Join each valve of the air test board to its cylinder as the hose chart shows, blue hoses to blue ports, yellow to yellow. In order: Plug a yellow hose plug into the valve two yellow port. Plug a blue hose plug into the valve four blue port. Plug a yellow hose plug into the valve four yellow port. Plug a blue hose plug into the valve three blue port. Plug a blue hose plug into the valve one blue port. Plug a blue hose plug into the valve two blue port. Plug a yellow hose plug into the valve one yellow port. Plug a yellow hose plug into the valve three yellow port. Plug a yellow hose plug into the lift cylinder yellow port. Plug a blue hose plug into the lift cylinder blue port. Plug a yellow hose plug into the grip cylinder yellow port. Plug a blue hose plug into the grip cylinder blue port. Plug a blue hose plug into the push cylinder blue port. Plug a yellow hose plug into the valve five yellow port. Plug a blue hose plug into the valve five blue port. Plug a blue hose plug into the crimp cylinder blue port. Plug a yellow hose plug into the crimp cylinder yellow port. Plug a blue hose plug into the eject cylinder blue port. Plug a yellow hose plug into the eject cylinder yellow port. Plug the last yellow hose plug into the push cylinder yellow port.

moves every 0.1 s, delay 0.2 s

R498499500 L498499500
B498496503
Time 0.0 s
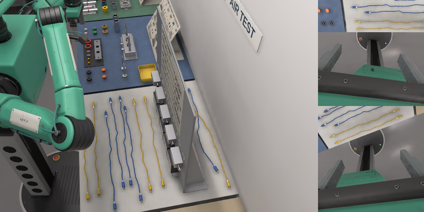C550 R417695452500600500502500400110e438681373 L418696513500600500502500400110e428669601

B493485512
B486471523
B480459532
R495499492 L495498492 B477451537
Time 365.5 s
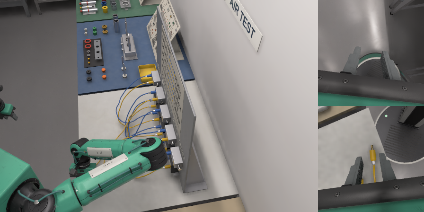C550 R417831399500589454400500501035e495742392 L315806484504596526599499486040e220745463

R500520495499504500500
R500518497500503500500
R499515498
R500511498
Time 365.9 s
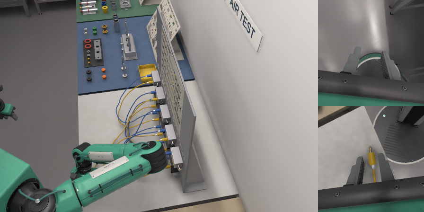C550 R417839397497588453400500507028e495748392 L315806484504596526599499486040e220745463

R500508498500500500503
R500504499500500500503
R500501499501500500495
R500501499501500500469
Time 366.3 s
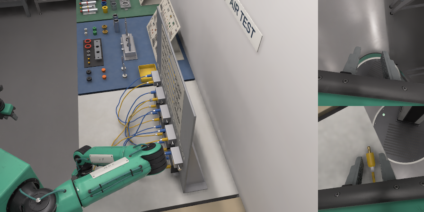C550 R417842397497588452400500507031e495750393 L315806484504596526599499486040e220744463

hold
hold
hold
hold
hold
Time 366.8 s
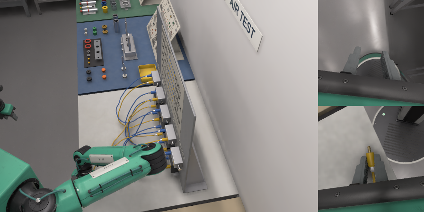C550 R416842397497588453400500507014e495750393 L315806484504596526599499486040e220745463

R502496501
R503489503e501490499
R505481505
R507475506
R510471507
R511469508500499500500
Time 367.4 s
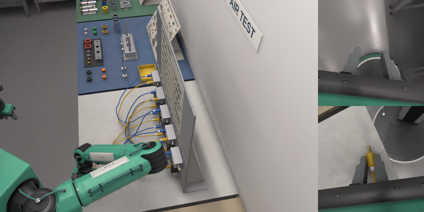C550 R418837399497588453400500507014e496745391 L315806484504596526599499486040e220744463

R513469508500496500500
R515470509500492500500
R516471508499488500500e500478496
R517472507499484500500
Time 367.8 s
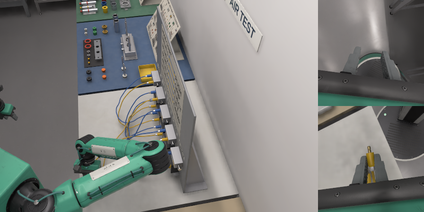C550 R423825403498588453400500504014e498737386 L315806484504596526599499486040e220744463

R517473506500482500500
R517475506500482500500
R518477506500482499500
R517479506500482499500
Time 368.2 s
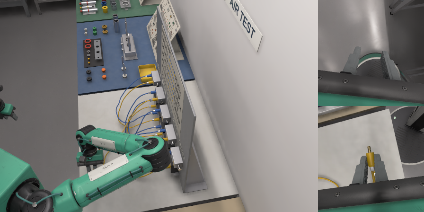C550 R430813407509588454402500481014e497729385 L315806484504596526599499486040e220744463

R517480505500482500500
R517481504500482500500e500486493
R518483502500482500500
R518484501500482500500
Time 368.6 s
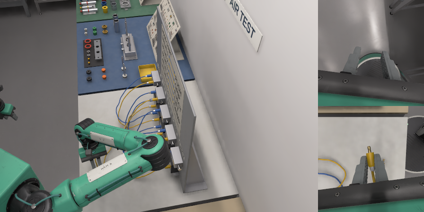C550 R437805410520588458410500456014e497723382 L315806484504596526599499486040e220744463

R518485501500482500500
R518485501500482499500
R519486502500482499500
R520486503500482500500
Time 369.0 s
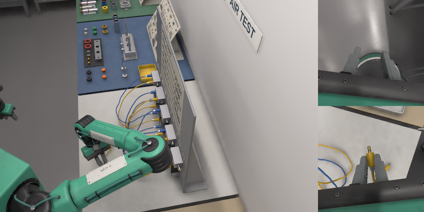C550 R444798411531588465425500434014e498720377 L315806484504596526599499486040e220744463

R520486502500482500500e504493482
R521487502500482500500
R521488501500482500500
R521490500500482500500
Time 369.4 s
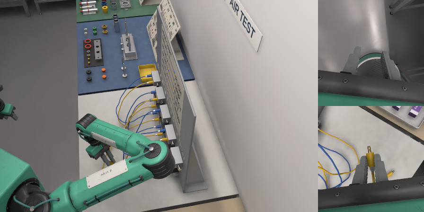C550 R453792412539588474445500417014e500717369 L315806484504596526599499486040e220744463

R522492500501482499500
R523494500500482499500
R525495499500482500500
R527496499500482500500
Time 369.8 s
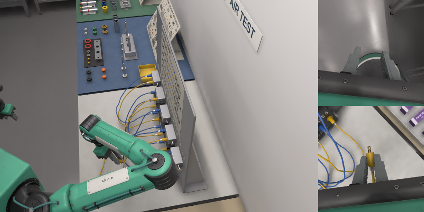C550 R462789413545588485468500405014e503718359 L315806484504596526599499486040e220744463

R529498498500482500500e505508462
R530499499500482500500
R531501500501482500500
R532504500501483500500
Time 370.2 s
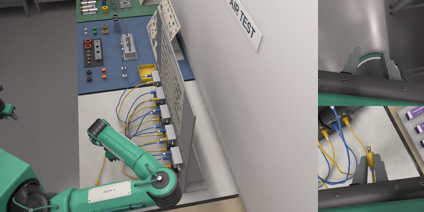C550 R473788413547588496493499400014e506722343 L315806484504596526599499486040e220745463

R531508499500486499500
R530510497500489499500
R530512497500494500500
R531512498
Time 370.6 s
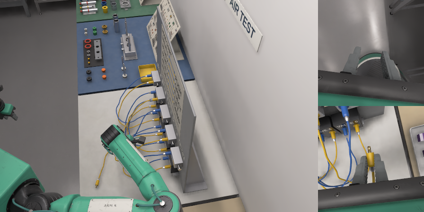C550 R486790414547588507516500401014e506730329 L315806484504596526599499486040e220745463

R530513499e499506489
R527513500
R523509500
R519506500
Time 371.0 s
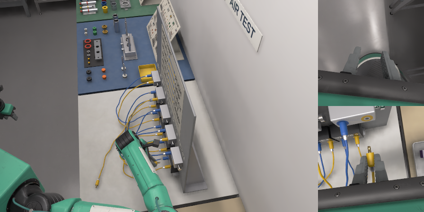C550 R499796414546588509519500402014e506733323 L315806484504596526599500486040e220744463

R514502500
R509500499
R505500499
hold
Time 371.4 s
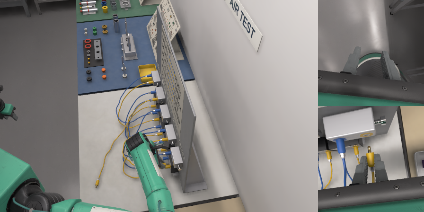C550 R507799414546588509519500402014e506735321 L315806484504596526599500486040e220744463

hold
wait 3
R498498499
hold
hold
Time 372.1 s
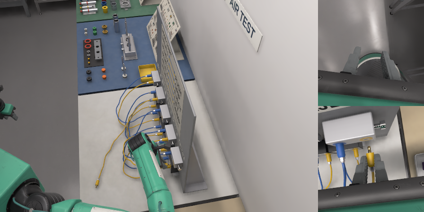C550 R508799414546588509519500402014e506735321 L315806484504596526599500486040e220744463

hold
R502498501
R505498503501499499500
R507498503
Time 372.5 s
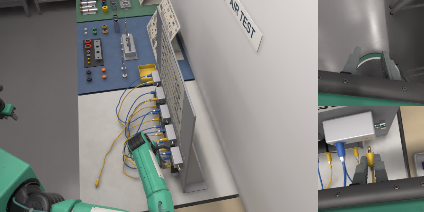C550 R508798414546588509519500402014e506735321 L315806484504596526599500486040e220744463

R507498501
R506498500
R506498500
R505499500
